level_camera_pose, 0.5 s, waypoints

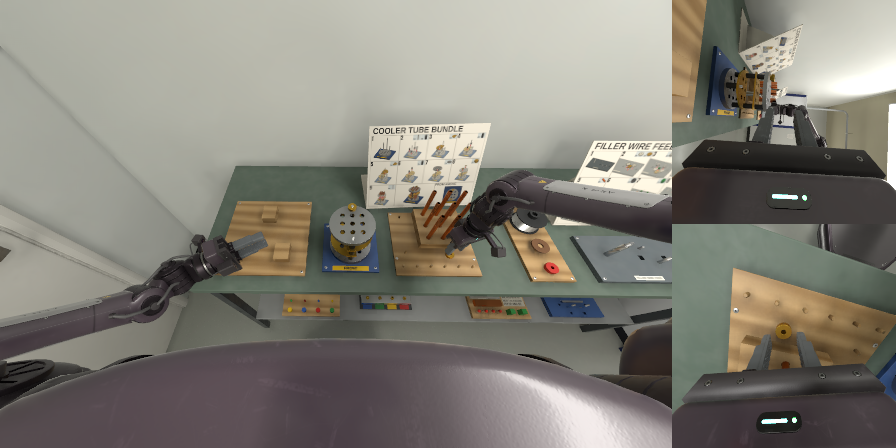R 387 651 337, -1 100 0, -94 -1 -33, 36. L -197 511 289, 88 0 48, 0 -100 0, 28. Base. Head 0 56. Camera 1562, 0 83 56, 100 0 0
R597663334499600500406499467036 L451628322588500548500400500028 B500500500 E500500

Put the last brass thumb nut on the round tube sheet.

R597671334499600500406499467015
